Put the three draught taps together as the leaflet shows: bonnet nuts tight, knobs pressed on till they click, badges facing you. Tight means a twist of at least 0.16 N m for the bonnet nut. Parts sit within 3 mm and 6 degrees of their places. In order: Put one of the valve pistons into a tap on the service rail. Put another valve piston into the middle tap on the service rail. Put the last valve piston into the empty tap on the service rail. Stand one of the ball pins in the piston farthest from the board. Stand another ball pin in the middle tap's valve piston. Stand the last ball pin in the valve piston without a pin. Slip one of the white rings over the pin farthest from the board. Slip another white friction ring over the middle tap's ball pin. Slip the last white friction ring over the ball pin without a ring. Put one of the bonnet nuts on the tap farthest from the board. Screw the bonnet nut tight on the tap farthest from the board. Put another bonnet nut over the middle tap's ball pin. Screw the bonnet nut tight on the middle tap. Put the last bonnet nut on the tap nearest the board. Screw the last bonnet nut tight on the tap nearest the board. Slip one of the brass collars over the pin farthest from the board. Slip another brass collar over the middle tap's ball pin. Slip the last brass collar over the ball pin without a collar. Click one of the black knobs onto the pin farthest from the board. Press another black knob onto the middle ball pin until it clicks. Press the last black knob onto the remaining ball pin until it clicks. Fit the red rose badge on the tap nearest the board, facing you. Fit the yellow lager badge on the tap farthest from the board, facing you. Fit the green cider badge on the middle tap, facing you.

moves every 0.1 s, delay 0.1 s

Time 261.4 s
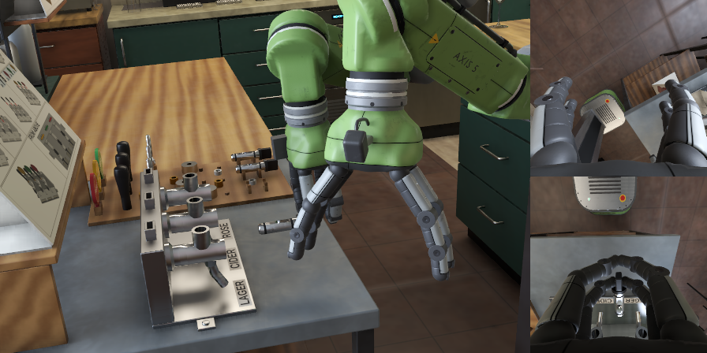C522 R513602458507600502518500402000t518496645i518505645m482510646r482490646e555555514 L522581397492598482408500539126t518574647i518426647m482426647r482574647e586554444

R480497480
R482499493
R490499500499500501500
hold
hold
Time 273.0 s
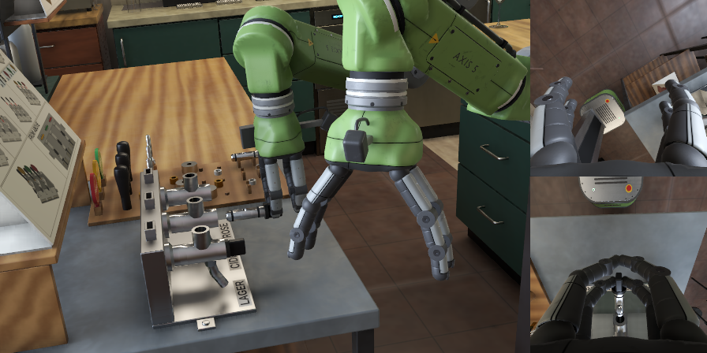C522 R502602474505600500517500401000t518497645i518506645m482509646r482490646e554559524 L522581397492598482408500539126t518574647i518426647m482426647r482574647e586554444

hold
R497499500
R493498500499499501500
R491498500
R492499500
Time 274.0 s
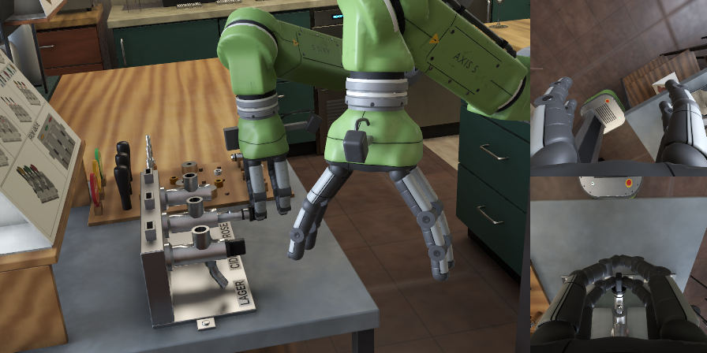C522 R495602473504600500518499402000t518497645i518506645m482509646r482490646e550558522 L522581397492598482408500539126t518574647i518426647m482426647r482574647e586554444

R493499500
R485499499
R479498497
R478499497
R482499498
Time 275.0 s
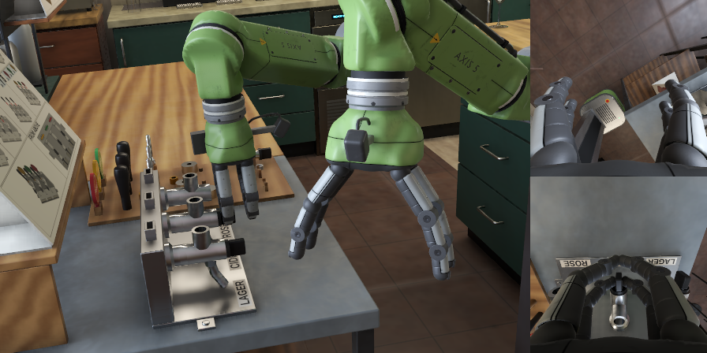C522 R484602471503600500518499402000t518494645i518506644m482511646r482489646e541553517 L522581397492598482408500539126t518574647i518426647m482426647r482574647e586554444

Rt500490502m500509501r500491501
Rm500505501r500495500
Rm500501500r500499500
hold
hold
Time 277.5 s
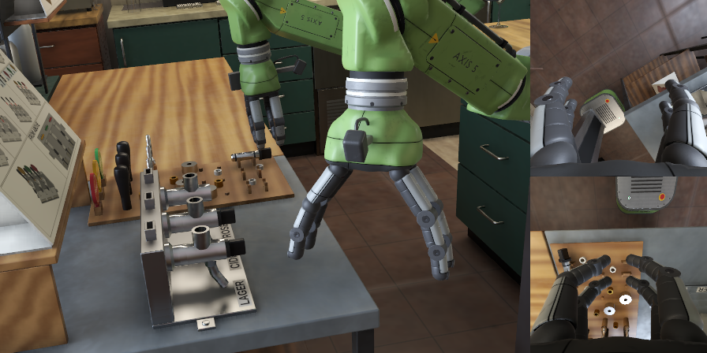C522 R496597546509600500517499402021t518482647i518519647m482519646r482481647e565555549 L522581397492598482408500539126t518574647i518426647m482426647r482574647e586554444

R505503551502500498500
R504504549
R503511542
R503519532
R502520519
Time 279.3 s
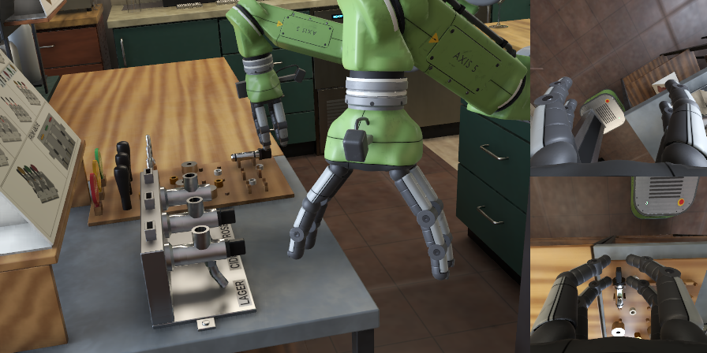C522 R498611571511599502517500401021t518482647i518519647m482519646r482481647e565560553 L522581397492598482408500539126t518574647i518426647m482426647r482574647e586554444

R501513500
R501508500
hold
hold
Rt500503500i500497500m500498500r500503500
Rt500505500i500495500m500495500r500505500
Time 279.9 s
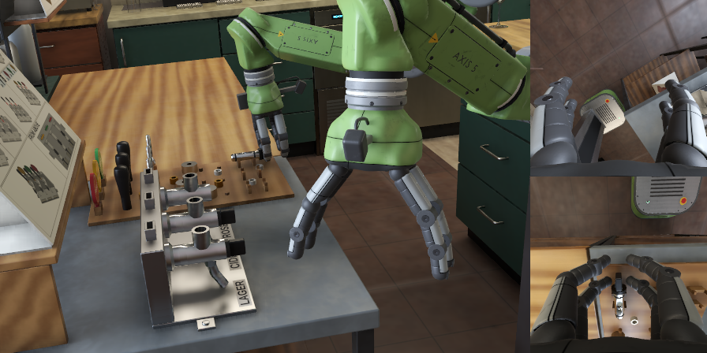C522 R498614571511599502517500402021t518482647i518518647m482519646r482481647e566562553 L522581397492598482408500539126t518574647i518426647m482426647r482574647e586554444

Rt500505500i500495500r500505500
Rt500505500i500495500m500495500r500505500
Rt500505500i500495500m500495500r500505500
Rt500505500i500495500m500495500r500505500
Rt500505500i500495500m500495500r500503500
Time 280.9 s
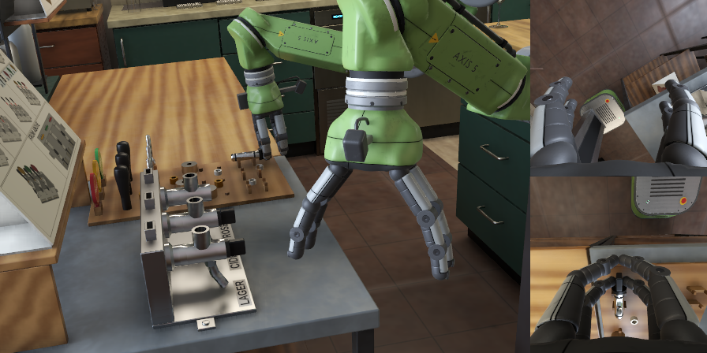C522 R498614571511599502517500402000t518495646i518506646m482511646r482490647e566562553 L522581397492598482408500539126t518574647i518426647m482426647r482574647e586554444

Rt500526482i500463472m500459471r500542470
R501497500i500463472m500459471r500541470
R501489500
R501480498
R502475486
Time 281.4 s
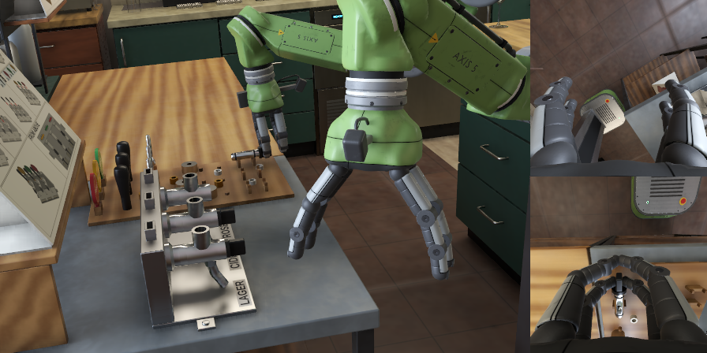C522 R498611571511599502517500401000t518496645i518505645m482510646r482491646e565560553 L522581397492598482408500539126t518574647i518426647m482426647r482574647e586554444

R504475473
R506484460499500501500e510490492
R506494451
R506498448499500501500
R506499448499500502500
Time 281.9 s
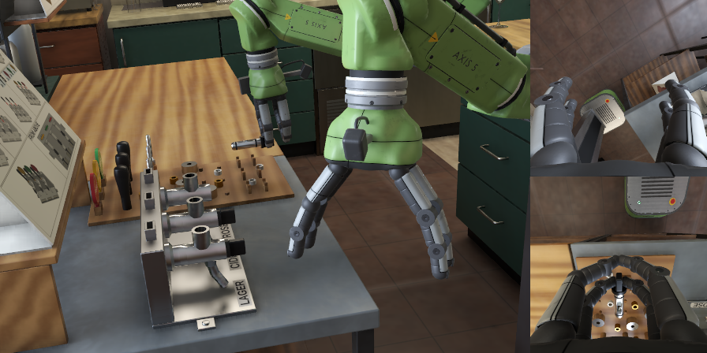C522 R500603552509600502517500402000t518496645i518505645m482510646r482491646e570557549 L522581397492598482408500539126t518574647i518426647m482426647r482574647e586554444

R507499448
R507499448499500501500
R506499448499500502500
R506498447
R506498448498500502500
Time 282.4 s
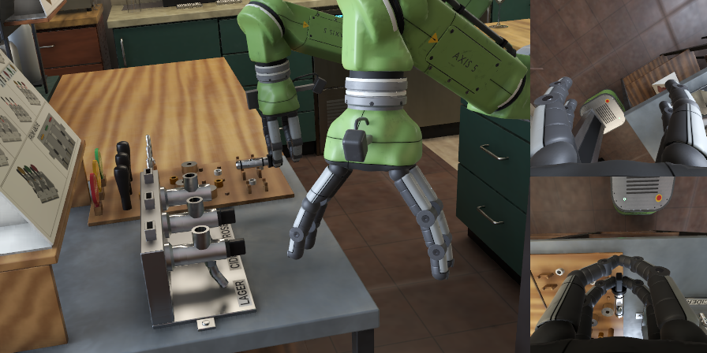C522 R504603523506600502517501402000t518496645i518505645m482510646r482491646e570560545 L522581397492598482408500539126t518574647i518426647m482426647r482574647e586554444

R504498449
R494498457
R484498466499500501500
R481499480
R483499492
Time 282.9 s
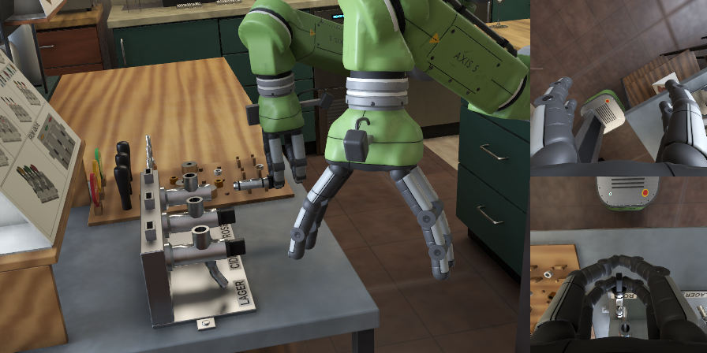C522 R502602501505600502518501402000t518496645i518505645m482510646r482491646e563560538 L522581397492598482408500539126t518574647i518426647m482426647r482574647e586554444

R491499499
hold
hold
hold
R500499501
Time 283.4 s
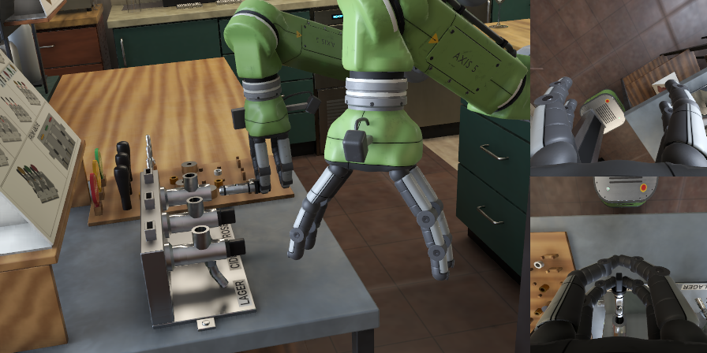C522 R497602499504600501518500402000t518496645i518505645m482510646r482491646e559560536 L522581397492598482408500539126t518574647i518426647m482426647r482574647e586554444

hold
R496499500
R492498500500499500500
R491498500
R492499500
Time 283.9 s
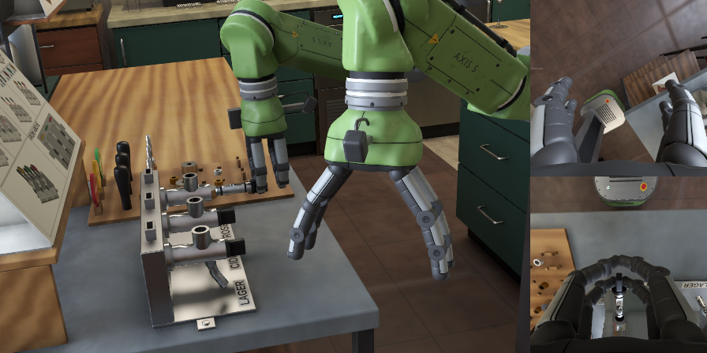C522 R495602499505600501518500402000t518496645i518505645m482510646r482491646e556559535 L522581397492598482408500539126t518574647i518426647m482426647r482574647e586554444

R492499500
R493499500
R496499500
hold
hold
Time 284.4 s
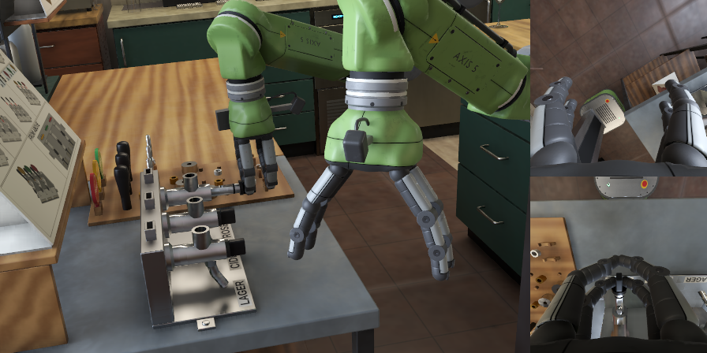C522 R491602498505600501518500402000t518496645i518505645m482510646r482491646e554558533 L522581397492598482408500539126t518574647i518426647m482426647r482574647e586554444

hold
hold
R493499499
R484499498
R479499497
R478499497
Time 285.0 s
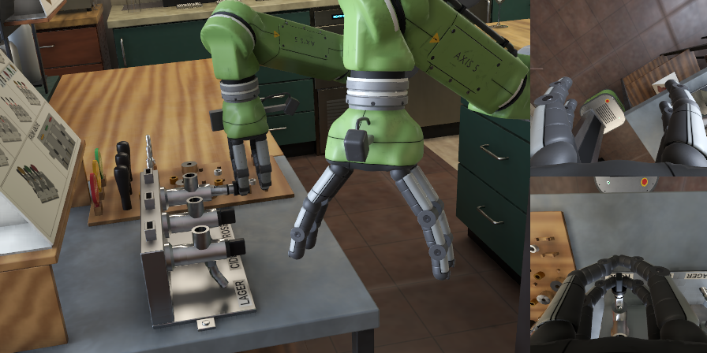C522 R486602497505600501518500402000t518496645i518505645m482510646r482491646e548557531 L522581397492598482408500539126t518574647i518426647m482426647r482574647e586554444

R482499498
R489498499t500525484i500464473m500460472r500540471
R496498500t500516489i500473482m500469481r500531480
Rt500499498i500494495m500490494r500510494
Rt500487502i500511501m500506500r500493500
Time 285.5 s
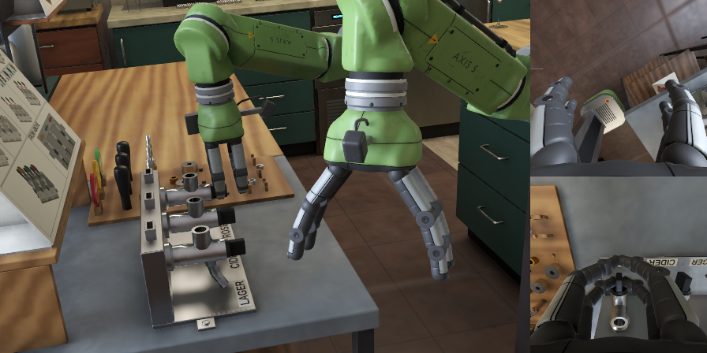C522 R479602496505600501518500402000t518495645i518505645m482510646r482490646e544555530 L522581397492598482408500539126t518574647i518426647m482426647r482574647e586554444

Rt500487502i500514502m500509500r500491500
Ri500512503m500509501r500490501
Rm500505501r500494501
Rr500499500
hold
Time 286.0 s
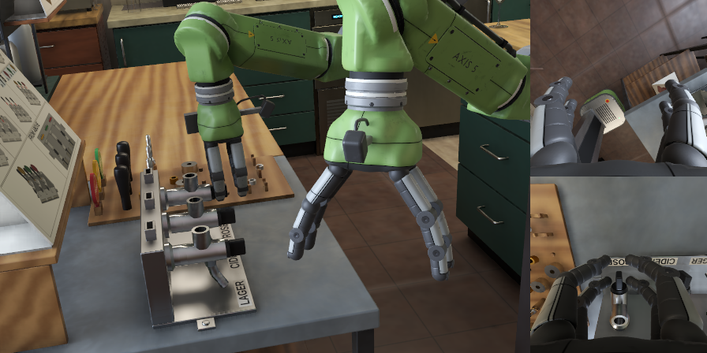C522 R479602496504600501518500402021t518481646i518518647m482519647r482480647e544555530 L522581397492598482408500539126t518574647i518426647m482426647r482574647e586554444

Rm500499500
hold
hold
R507492502
R514484504499500501500i500499500
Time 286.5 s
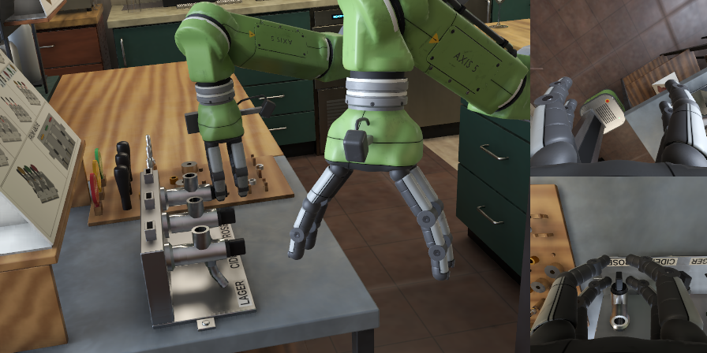C522 R479601496504600501518500402021t518481646i518518647m482518647r482481646e544555530 L522581397492598482408500539126t518574647i518426647m482426647r482574647e586554444

R513478508499500502500t500504499i500493498m500494498r500506498
R506476514500500504500t500501500i500499500m500499500r500501500
R486481520499500507500t500504499i500494498m500493498r500506498e499494507
R467488524498500509500t500499501i500503501m500502501r500498501e490495507
R458491526498500510500r500498501
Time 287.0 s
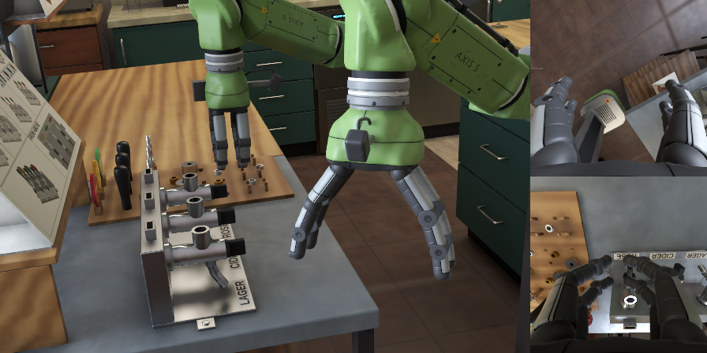C522 R476590504494600498519499402014t518484646i518514646m482514645r482485645e547553534 L522581397492598482408500539126t518574647i518426647m482426647r482574647e586554444

R457492526499500511500
R457490526499501512500
R458490526498501513500
R458490526498500513500
R459492526498500512500
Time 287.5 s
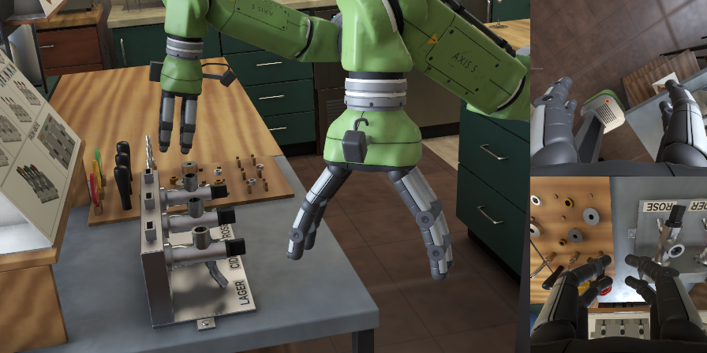C522 R451586518473596495518500402019t518483647i518517647m482517647r482483646e538552538 L522581397492598482408500539126t518574647i518426647m482426647r482574647e586554444

R463501523498501511500
R470510518499501509500
R483514511499500506500
R495514504
R501509500
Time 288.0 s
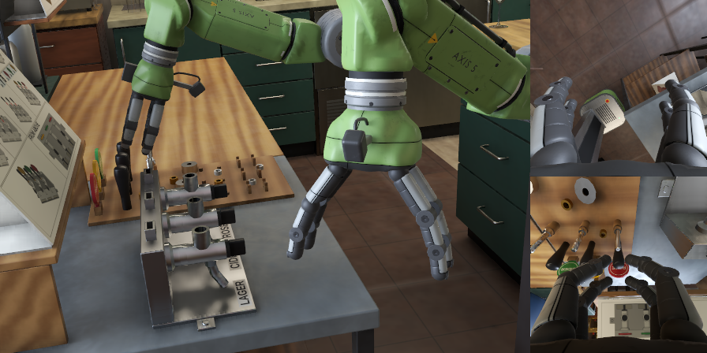C522 R437591525462592492518499402019t518483647i518517647m482517647r482483646e534553542 L522581397492598482408500539126t518574647i518426647m482426647r482574647e586554444

R502502500
hold
hold
R501506500501500500500
R502511500
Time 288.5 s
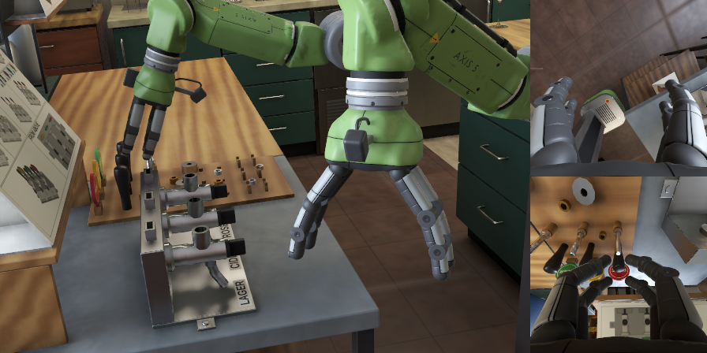C522 R437593525462592493518500402019t518483647i518517647m482517647r482483646e535554542 L522581397492598482408500539126t518574647i518426647m482426647r482574647e586554444

R502512500
R502509500
R501504501
R501501501
hold
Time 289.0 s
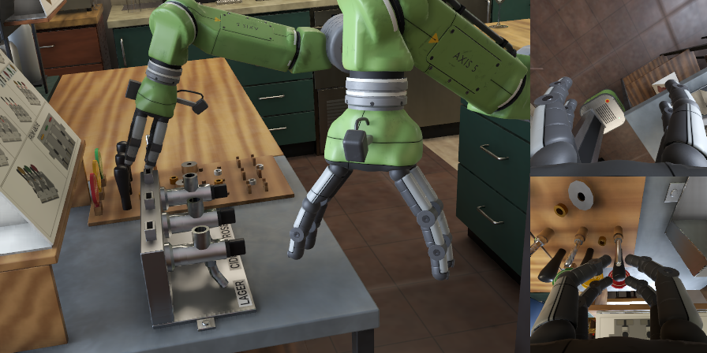C522 R437597525462592493518500402019t518483647i518517647m482517647r482483646e536555542 L522581397492598482408500539126t518574647i518426647m482426647r482574647e586554444

Rt500504500i500497500m500497500r500503500
Rt500506500i500495500m500495500r500505500
Rt500506500i500495500m500495500
Rt500506500i500494500m500495500r500505500
Rt500506500i500494500m500495500r500505500
Rt500501500i500499500m500495500r500505500
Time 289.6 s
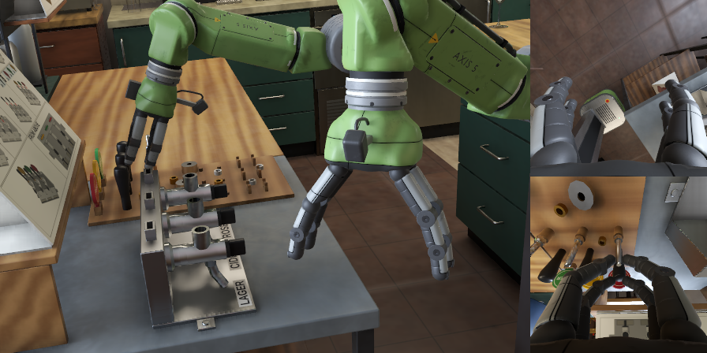C522 R437597525462592493518500402007t518490647i518512647m482511647r482488647e536555542 L522581397492598482408500539126t518574647i518426647m482426647r482574647e586554444

Rt500500499m500495500r500505500
Rm500495500r500505500
Rt500507498i500492497m500496498r500504498
Rt500512496i500485494m500489494r500511494
Rt500516493i500478490m500483490r500517490
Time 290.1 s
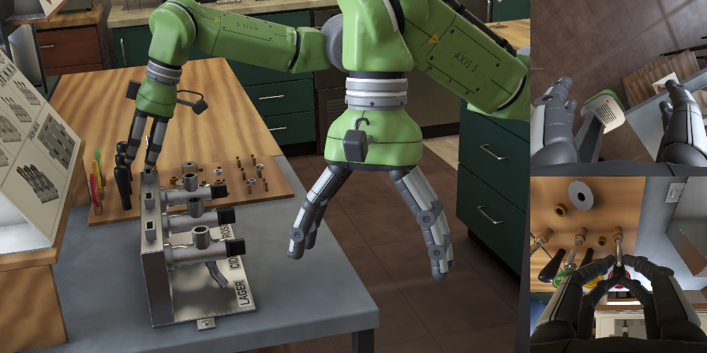C522 R437597525462592493518500402005t518491647i518512647m482506647r482493646e536555542 L522581397492598482408500539126t518574647i518426647m482426647r482574647e586554444

R501498500i500477489m500483490r500517490
R501489500t500515493m500483491r500517491
R501477500t500511495i500483493m500489495r500511495
R502464498t500507497i500488495m500494497r500506497
R504455493t500508497i500487495m500493497r500507497
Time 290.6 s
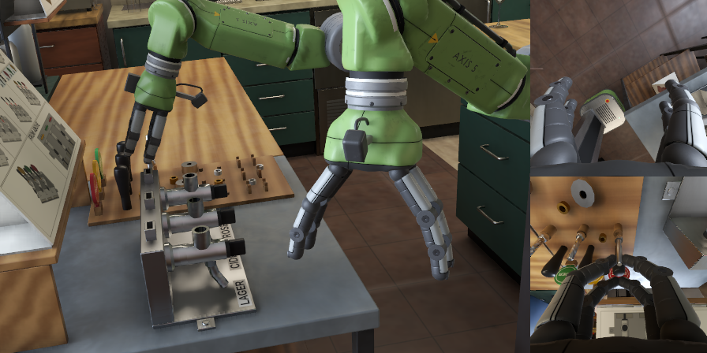C522 R437590525461592493518500402004t518492647i518511647m482505646r482494645e535553541 L522581397492598482408500539126t518574647i518426647m482426647r482574647e586554444

R507453483t500510496i500485494m500490496r500509496
R511457473t500512495i500483493m500488495r500512495
R514468463t500513494i500481491m500486493r500513493
R517479455t500514493i500479490m500485492r500515492
R518487451t500512494i500481491m500487493r500513493
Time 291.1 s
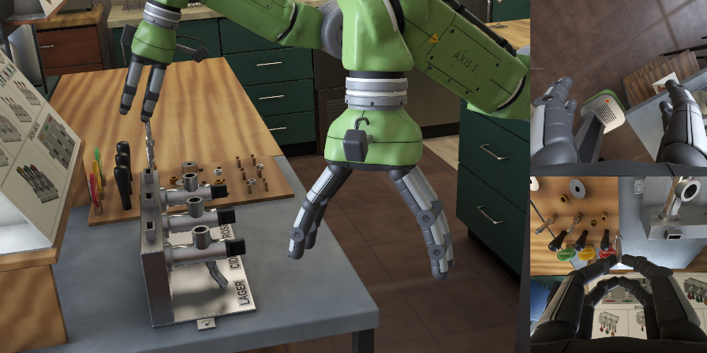C522 R442570514461592493518500402004t518492647i518511647m482505646r482494646e533548536 L522581397492598482408500539126t518574647i518426647m482426647r482574647e586554444

R519492450t500508497i500487495m500493497r500507497
R519494450t500507497i500488495m500494497r500506497
R520494450
R519494450500500500500
R519494451
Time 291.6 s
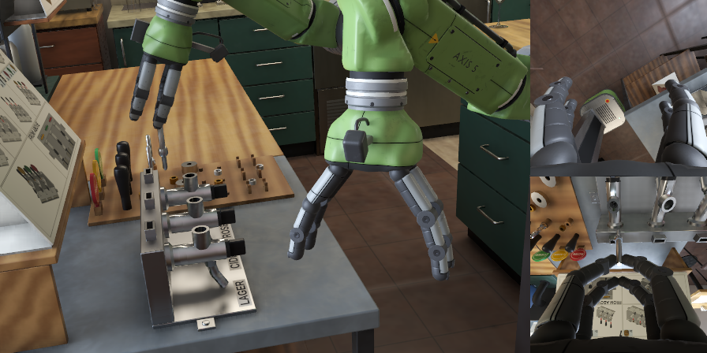C522 R453565483461592494517501402004t518491647i518511647m482506646r482494645e536544520 L522581397492598482408500539126t518574647i518426647m482426647r482574647e586554444

R520494451
R519494451
R519494451
R519495453t500509496i500486494m500491496r500509496
R517502458t500511495i500484493m500489495r500511495
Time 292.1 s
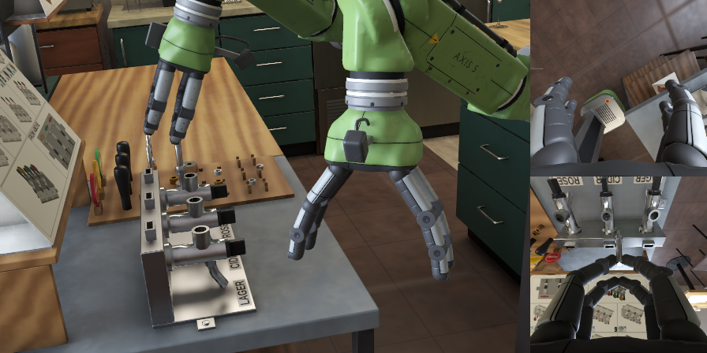C522 R464563455461592494517501401004t518491647i518511647m482506646r482494645e539538506 L522581397492598482408500539126t518574647i518426647m482426647r482574647e586554444

R514511466t500512494i500482492m500487494r500513494
R509515481t500513494i500480491m500486493r500514493
R504515494t500514493i500478489m500484491r500516492
R501510501t500513494i500480491m500486493r500514493
Rt500508496i500486494m500492496r500508496
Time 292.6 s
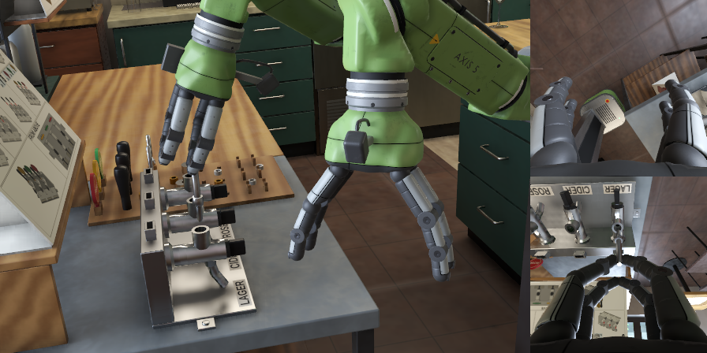C522 R469569442462592494517501402003t518492647i518511647m482505645r482494645e541539501 L522581397492598482408500539126t518574647i518426647m482426647r482574647e586554444

Rt500507497i500488495m500494497r500506497
hold
hold
hold
R501498502
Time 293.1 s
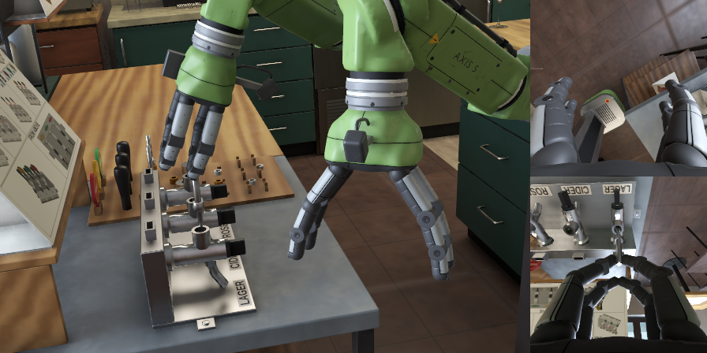C522 R469570443461592494517501402004t518491647i518511647m482506645r482494645e541539501 L522581397492598482408500539126t518574647i518426647m482426647r482574647e586554444

hold
hold
R501499502
hold
hold
R500504502499500499500
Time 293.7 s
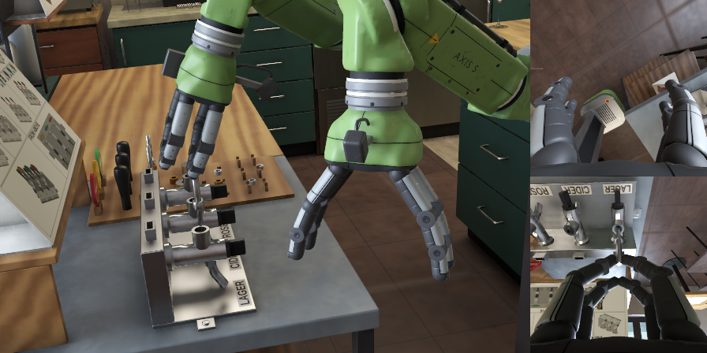C522 R469569443461592494518501402004t518491647i518511647m482506645r482494645e541539501 L522581397492598482408500539126t518574647i518426647m482426647r482574647e586554444

R499510503
R499514503
R501516502
R501514501
R501509501
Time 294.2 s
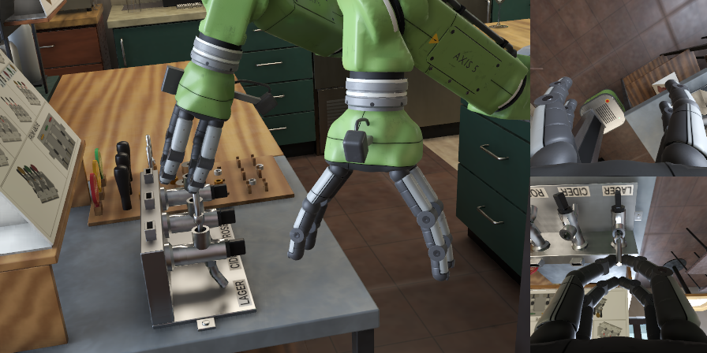C522 R468577443462592493517500402004t518491647i518511647m482506645r482494645e541542503 L522581397492598482408500539126t518574647i518426647m482426647r482574647e586554444

hold
hold
R501499501
hold
R501500502
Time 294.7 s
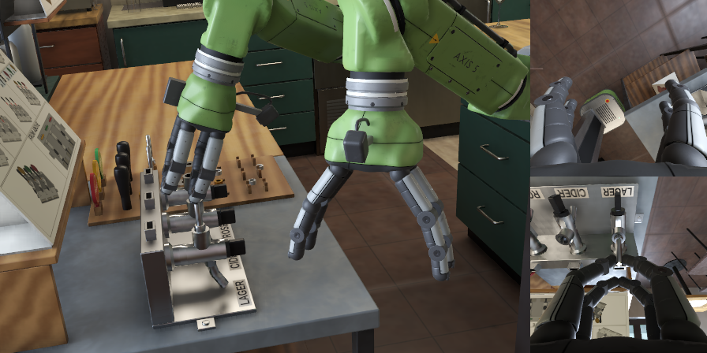C522 R468578443462592493518500402004t518491647i518511647m482506645r482494645e541542503 L522581397492598482408500539126t518574647i518426647m482426647r482574647e586554444

R501505502
R501509501t500506498i500491497m500495498r500505498
R502506501t500502499i500497499m500498499r500502499
Rt500499500i500501500m500501500r500499500
Rt500499500i500501500m500501500r500499500
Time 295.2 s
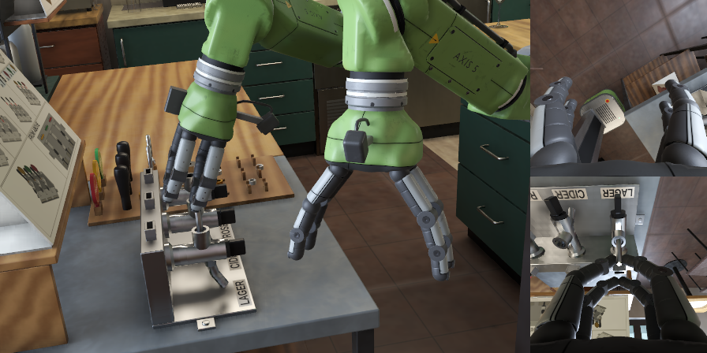C522 R468581443462592493517500402007t518490648i518512648m482507646r482492646e542543503 L522581397492598482408500539126t518574647i518426647m482426647r482574647e586554444

Rt500498500i500502500m500502500r500498500
Rt500498500i500502500m500502500r500498500
Rt500494499i500505499m500506500r500494500
Rt500494499m500508500r500493500
Rm500507501r500493501
Ri500501500m500505501
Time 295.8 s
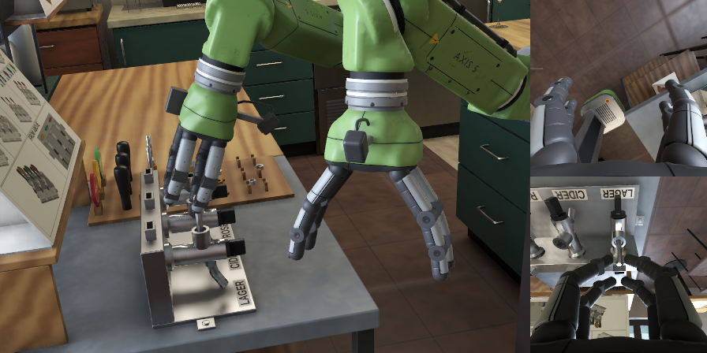C522 R468581443462592493518500402018t518483647i518517647m482514646r482486645e542543504 L522581397492598482408500539126t518574647i518426647m482426647r482574647e586554444

hold
hold
R500489501
R500479504
R497475513
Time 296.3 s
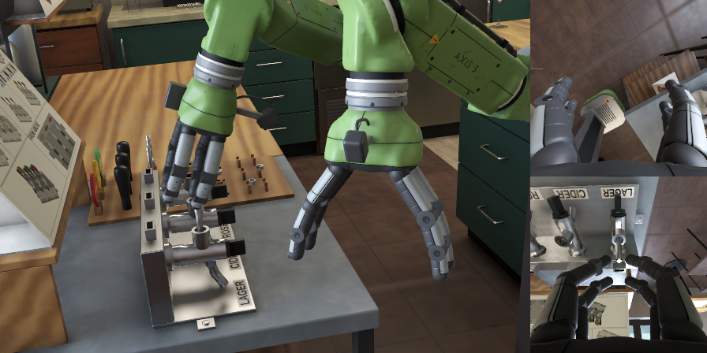C522 R468578443462592493518500402019t518482647i518518647m482517646r482483646e541543503 L522581397492598482408500539126t518574647i518426647m482426647r482574647e586554444

R493479525
R489489537
R486500547
R485505550
R485506550
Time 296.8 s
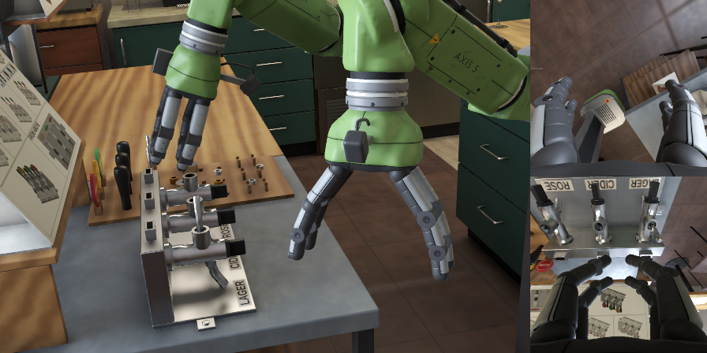C522 R461573464462592492518499402019t518482647i518518647m482517646r482483646e539546514 L522581397492598482408500539126t518574647i518426647m482426647r482574647e586554444

R485506549
R485506549
R485506550
R486506550
R485506550
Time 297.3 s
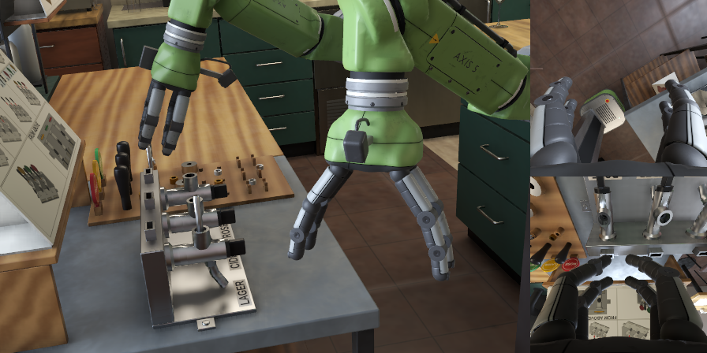C522 R452576491462592493518499402019t518482647i518518647m482517646r482483646e538551527 L522581397492598482408500539126t518574647i518426647m482426647r482574647e586554444

R485506550
R486506549
R486506549
R485506549
R485506549
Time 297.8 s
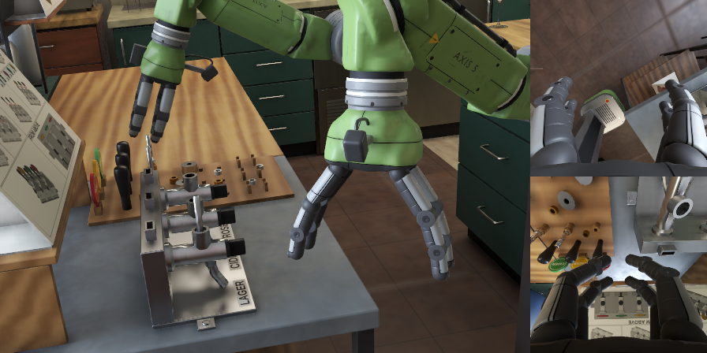C522 R443580518463592493518499402019t518482647i518518647m482517646r482483646e535552538 L522581397492598482408500539126t518574647i518426647m482426647r482574647e586554444

R485505549
R486506548
R488514542
R491521532
R496520518
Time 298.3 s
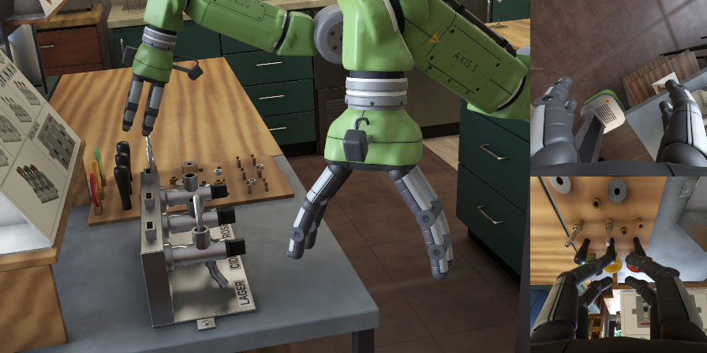C522 R434587541463593493518499402019t518482647i518518647m482517646r482483646e532552548 L522581397492598482408500539126t518574647i518426647m482426647r482574647e586554444

R500516506
R501508501
hold
hold
hold
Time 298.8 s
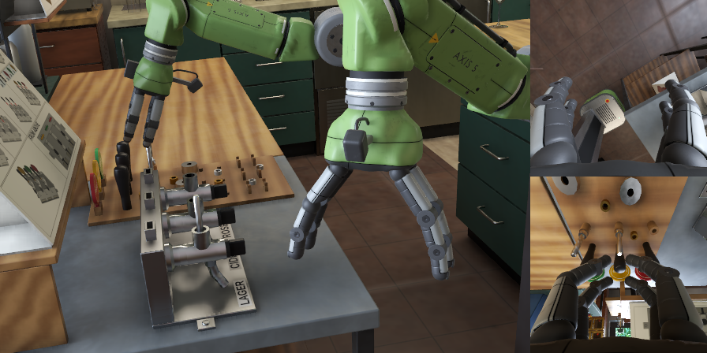C522 R434592543462592493517500402019t518482647i518518647m482517646r482483646e532553549 L522581397492598482408500539126t518574647i518426647m482426647r482574647e586554444

hold
hold
R501499499
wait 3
R501505499500501501500
R502511499
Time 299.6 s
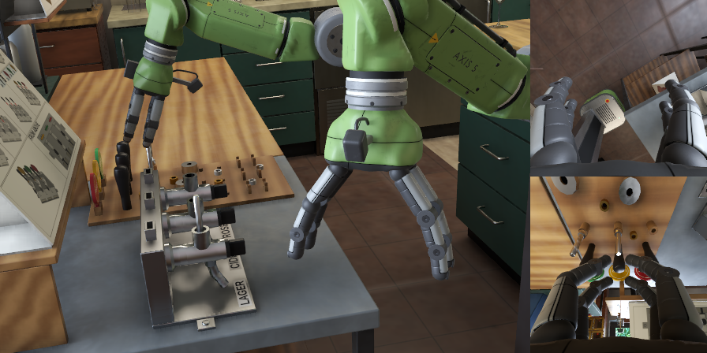C522 R434592542462592493517500402019t518482647i518518647m482517646r482483646e533553548 L522581397492598482408500539126t518574647i518426647m482426647r482574647e586554444

R502512499500500501500
R501509500
hold
hold
hold
